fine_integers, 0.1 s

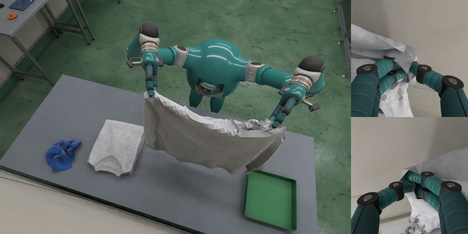R 618 -186 670, 91 33 -26, -25 -9 -97, 0, tips 0 -4 142, 12 5 144, -12 8 144. L 618 222 670, 91 -33 -26, 24 -9 97, 0, tips 0 6 142, 12 -9 146, -12 -8 144. Base. Camera 961 -3 1218, -45 -13 -88, -28 96 1
61755,-18592,67050,-15726,11052,-8461,0,0,-396,14171,1152,525,14367,-1151,819,14440,61811,22197,67031,15764,10999,8434,0,0,600,14185,1152,-862,14565,-1152,-787,14444,0,0,0

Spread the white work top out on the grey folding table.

61719,-18607,67083,-15726,11047,-8468,0,0,1373,13078,1151,-733,13674,-1151,-860,13645,61779,22206,67072,15763,10990,8453,0,0,-1164,13204,1152,946,13718,-1152,770,13667,1,-2,0
